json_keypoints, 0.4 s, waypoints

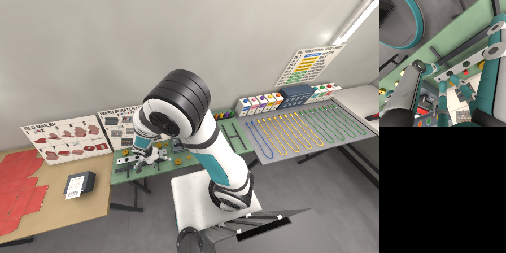R 353 316 111, 14 -1 -99, 99 -1 14, 31, tips 0 -24 147, 112 -36 129, 14 19 147, -14 19 146, -112 -37 129. Base. Head -14 54. Camera 12 171 872, 56 -15 -81, -25 -97 0
{"arm": {"points": [336.6, 316.7, 229.5, 327.9, 316.1, 107.1, 378.6, 315.5, 114.3], "thumb": [0.0, -23.8, 147.0], "index": [112.4, -36.2, 129.3], "middle": [14.1, 18.9, 146.9], "ring": [-13.5, 19.1, 146.2], "little": [-112.4, -37.0, 129.5]}, "base": [0.0, 0.0, 0.000], "head": [-0.250, 0.950]}

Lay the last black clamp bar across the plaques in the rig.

{"arm": {"points": [303.0, 403.5, 224.6, 298.4, 403.5, 102.0, 348.4, 402.7, 110.7], "index": [112.4, -36.6, 129.4], "middle": [13.9, 18.8, 146.4], "ring": [-13.5, 19.2, 146.2], "little": [-112.5, -37.1, 129.5]}}
